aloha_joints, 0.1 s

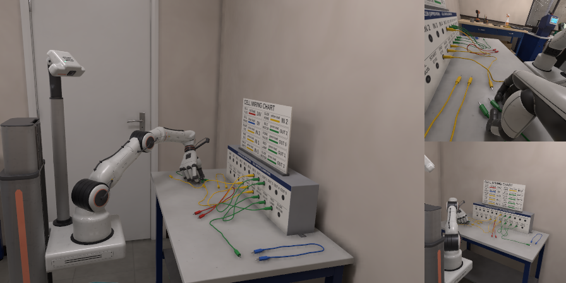R joints -39 54 47 -87 143 116, 641 272 -2, 34 -26 -91, -60 -80 1, 9, tips 24 45 154, 25 88 156, 9 62 105, -14 57 94, -30 56 84. Torso joints 284. Base. Camera 66 -1282 573, 37 91 -20, 93 -37 4
[-0.685, 0.944, 0.828, -1.516, 2.498, 2.016, 0.07, 0.024, 0.045, 0.154, 0.025, 0.088, 0.156, 0.009, 0.062, 0.105, -0.014, 0.057, 0.094, -0.030, 0.056, 0.084, 0.284, 0.000, 0.000, 0.000]

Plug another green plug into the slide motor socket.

[-0.685, 0.945, 0.830, -1.512, 2.493, 2.019, 0.07, 0.025, 0.045, 0.155, 0.025, 0.088, 0.156, 0.009, 0.062, 0.105, -0.014, 0.057, 0.094, -0.031, 0.056, 0.084, 0.284, 0.000, 0.000, 0.000]
